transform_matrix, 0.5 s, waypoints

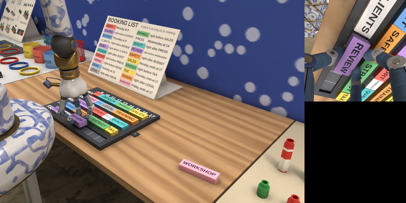R 371 112 43, 9 1 -100, 100 0 9, 32, tips 0 -29 147, 18 12 147, -18 12 146. Base. Camera -74 -643 514, 65 61 -44, 69 -73 1
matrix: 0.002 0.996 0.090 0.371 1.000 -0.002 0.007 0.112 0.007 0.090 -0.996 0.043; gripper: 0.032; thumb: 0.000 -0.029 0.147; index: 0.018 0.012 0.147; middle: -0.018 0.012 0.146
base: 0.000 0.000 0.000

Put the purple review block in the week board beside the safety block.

matrix: 0.002 0.994 0.106 0.370 0.999 -0.006 0.039 0.115 0.039 0.106 -0.994 0.038; gripper: 0.018; thumb: 0.000 -0.019 0.143; index: 0.018 0.006 0.146; middle: -0.017 0.006 0.145
